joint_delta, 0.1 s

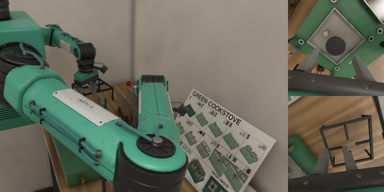R joints 74 74 -83 136 -99 88 -98, 391 -313 212, 0 0 -100, -35 -94 0, 30. L joints 69 55 -84 140 73 -92 23, 363 198 185, 0 0 -100, -87 -49 0, 76. Torso joints 735. Base. Camera 32 -901 717, 45 79 -42, 87 -48 3

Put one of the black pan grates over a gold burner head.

L507499507502514493502500 B500500500
